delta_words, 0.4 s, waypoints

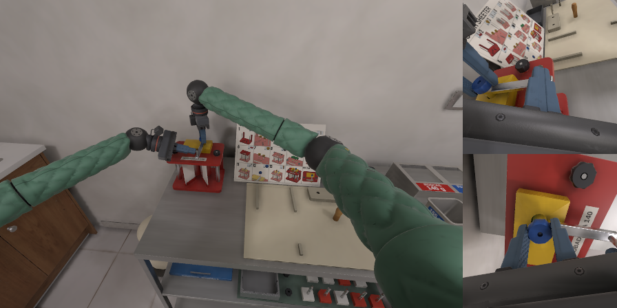R -125 463 753, 0 100 0, 31 0 -95, 29. L -155 458 648, 95 31 8, -11 55 -83, 0. Base. Camera 1562, 0 59 81, 100 0 0

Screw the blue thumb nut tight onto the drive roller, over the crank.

R up 1 ccw 5 open 15 L right 0 tipaway 0 B500500500
